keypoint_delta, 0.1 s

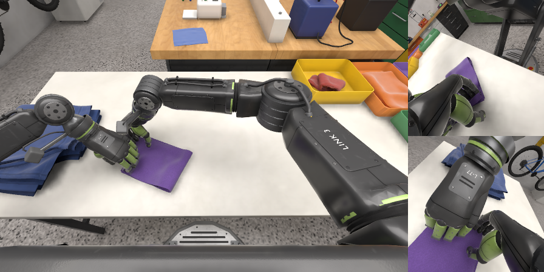R -209 484 311, 10 98 -15, -93 14 34, 40, tips 15 19 124, 21 74 125, 4 74 125, -12 75 122, -27 77 109. L -257 489 232, -11 99 3, -95 -11 28, 40, tips 15 -19 124, 21 -74 126, 4 -74 125, -13 -75 122, -27 -77 109. Base. Head 0 55. Camera 511, 0 82 57, 100 0 0

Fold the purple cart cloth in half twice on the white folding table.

R500504500504500499496501502t500501500i500500500m500500500r500500500l500501500 L500501500496500501504501499t500500500i500499500m500499500r500500500l500500500 B500500500
